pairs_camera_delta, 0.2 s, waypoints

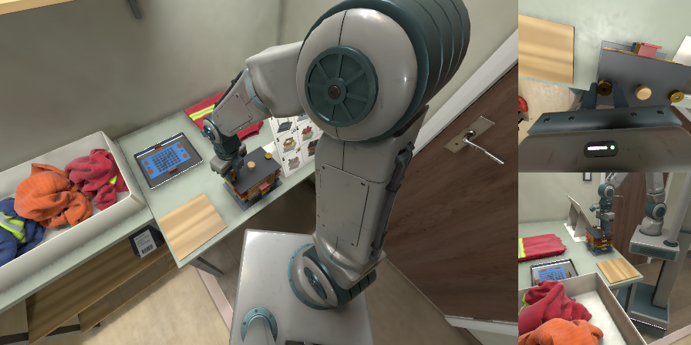R -89 8 647, 0 54 84, 59 -68 44, 27. Base. Head 6 57. Camera 702, 0 -54 -84

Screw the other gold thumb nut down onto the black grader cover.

position x=+0 y=+2 z=+2 grip=-26 | base forward=+0 left=+0 turn_left=+0.0
